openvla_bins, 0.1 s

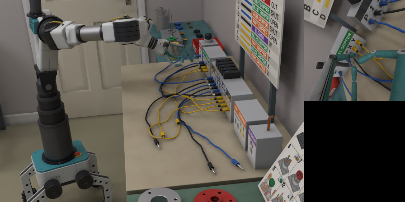R 197 -205 2126, 89 36 26, -44 82 36, 8, tips 0 1 200, 13 8 146, -13 7 146. Base. Camera 877, -6 -89 -45

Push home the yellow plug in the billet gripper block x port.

132 129 129 128 128 128 12 128 128 128 128 128 128 128 128 128 128 128 128
